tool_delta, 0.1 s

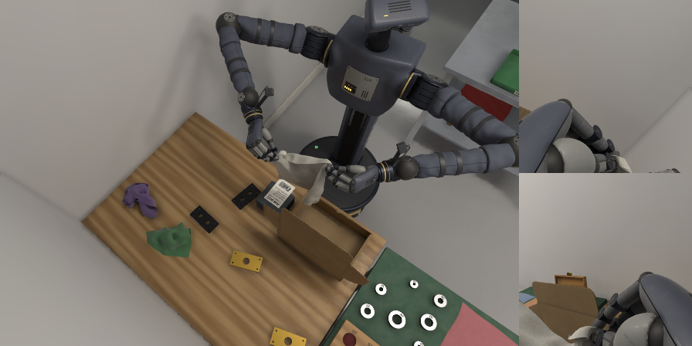R 4 1006 562, 63 54 -55, -43 -34 -83, 0, tips 15 43 124, 21 55 126, 3 48 126, -13 47 122, -28 49 109. L 169 937 473, -88 14 46, 48 13 87, 0, tips 14 -45 125, 21 -51 126, 5 -50 126, -12 -47 122, -28 -48 109. Base. Camera 1386, -4 89 44, 100 5 0

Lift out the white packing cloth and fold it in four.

R489493506495507511500t503524489i499485494m502491495r500500500l500500500 L518493503499499502500t505472488i498518492m500508496r500499500l500500500 B500500500
